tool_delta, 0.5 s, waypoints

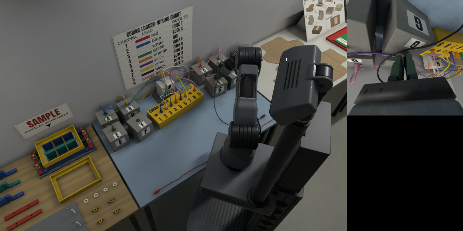R 221 1105 1170, -45 87 21, -40 1 -91, 10. Base. Camera 1242, -3 78 62, 100 4 0

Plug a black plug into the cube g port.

R504500506500500500490 B500500500
